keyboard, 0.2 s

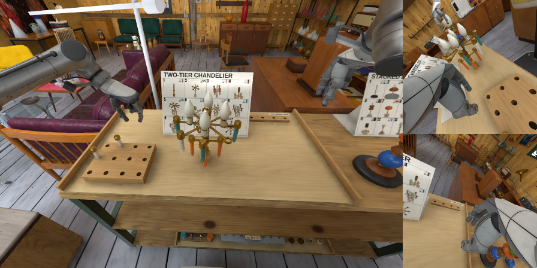R 361 221 409, 0 100 0, 46 0 89, 46, tips 13 19 134, 25 82 135, 7 82 135, -11 44 71. L -262 351 469, 0 100 0, -100 0 5, 21, tips 14 -25 134, 16 -77 135, 7 -47 80, -11 -44 71. Base. Camera 1334, 0 67 74, 100 0 0

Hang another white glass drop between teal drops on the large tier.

L> a41 f21 s6 x1
